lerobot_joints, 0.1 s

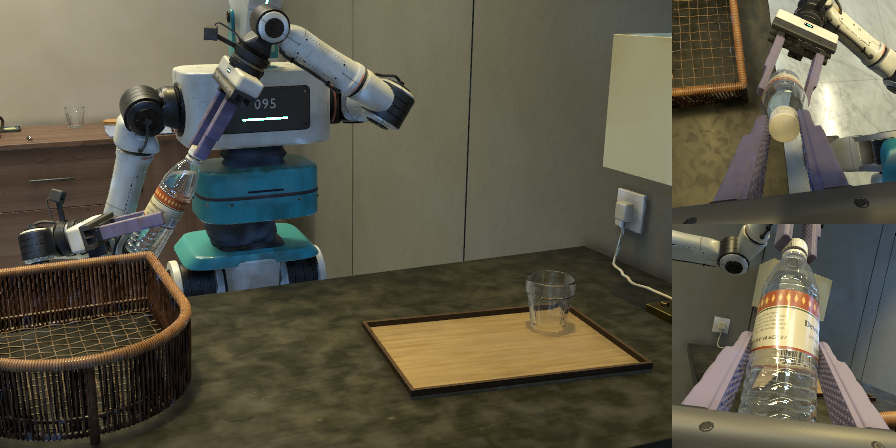R joints -16 12 41 113 -53 93 -76, 329 -256 173, 41 88 25, 90 -43 6, 63. L joints 93 -6 -57 79 -81 93 3, 354 -186 300, -17 -49 -85, -98 -2 21, 30. Torso joints 327. Camera 1841 -484 565, -90 34 -26, 36 93 0
{"right_j1.pos": -16.2, "right_j2.pos": 12.1, "right_j3.pos": 41.2, "right_j4.pos": 112.6, "right_j5.pos": -53.4, "right_j6.pos": 92.9, "right_j7.pos": -75.6, "right_grip.pos": 49, "left_j1.pos": 93.3, "left_j2.pos": -6.0, "left_j3.pos": -57.2, "left_j4.pos": 78.7, "left_j5.pos": -80.7, "left_j6.pos": 93.5, "left_j7.pos": 2.9, "left_grip.pos": 23, "t1.pos": 326.8}

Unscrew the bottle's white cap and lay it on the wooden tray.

{"right_j1.pos": -16.7, "right_j2.pos": 9.6, "right_j3.pos": 42.1, "right_j4.pos": 113.3, "right_j5.pos": -54.2, "right_j6.pos": 92.4, "right_j7.pos": -77.6, "right_grip.pos": 42, "left_j1.pos": 93.6, "left_j2.pos": -5.2, "left_j3.pos": -58.5, "left_j4.pos": 79.5, "left_j5.pos": -79.8, "left_j6.pos": 92.3, "left_j7.pos": 30.5, "left_grip.pos": 0, "t1.pos": 330.2}
